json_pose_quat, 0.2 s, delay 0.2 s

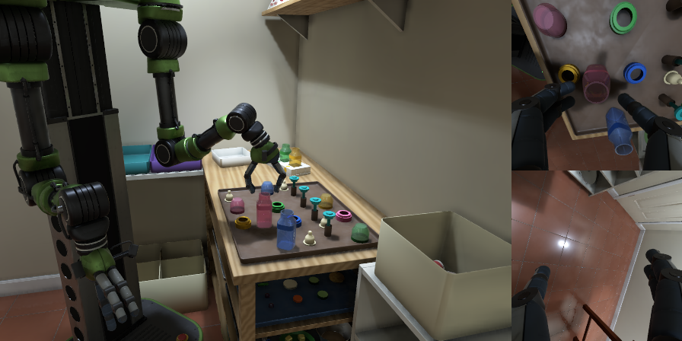R 471 -320 855, 66 -17 -73, 71 -18 68, 126, tips 0 -75 146, 12 74 147, -12 74 147. L 461 247 938, 0 0 -100, 87 49 0, 58, tips 0 38 145, 12 -37 147, -12 -37 147. Base. Camera 994 -642 1350, -51 80 -32, 84 54 0
{"right": {"position": [0.471, -0.320, 0.855], "rotation": [0.289, 0.736, 0.570, 0.223], "gripper": 0.126, "thumb": [0.000, -0.075, 0.146], "index": [0.012, 0.074, 0.147], "middle": [-0.012, 0.074, 0.147]}, "left": {"position": [0.461, 0.247, 0.938], "rotation": [0.000, 0.506, 0.862, 0.002], "gripper": 0.058, "thumb": [0.000, 0.038, 0.145], "index": [0.012, -0.037, 0.147], "middle": [-0.012, -0.037, 0.147]}, "base": [0.000, 0.000, 0.000]}

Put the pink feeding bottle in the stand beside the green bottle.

{"right": {"rotation": [0.290, 0.736, 0.570, 0.223]}, "left": {"position": [0.463, 0.248, 0.918], "gripper": 0.059, "middle": [-0.012, -0.038, 0.147]}}
